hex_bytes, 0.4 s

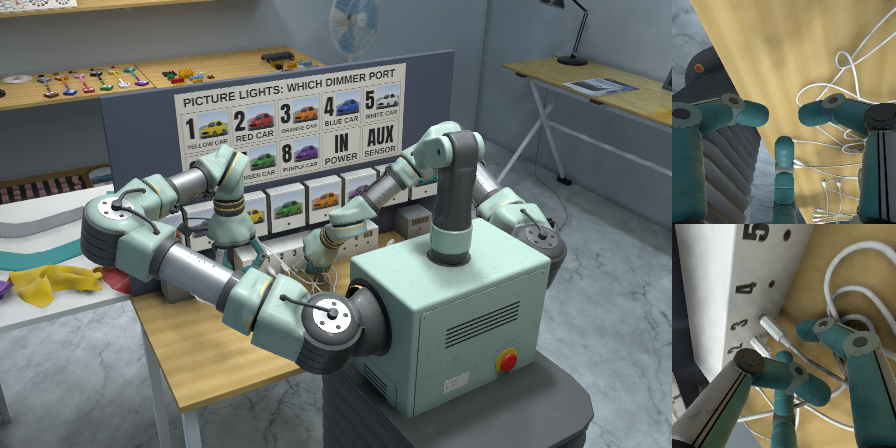R -82 886 1446, -47 76 45, 22 59 -78, 30, tips 0 28 102, 18 10 146, -18 10 147. L -205 737 1162, 0 100 -1, -65 0 76, 28, tips 0 22 133, 20 -11 132, -19 -11 133. Base. Camera 924, 0 47 88, 100 0 0

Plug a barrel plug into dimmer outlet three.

800800800800800800CBC8008008007C37DB7FA8307E3801800800800800800800CDA800800800800800800800800800800800800
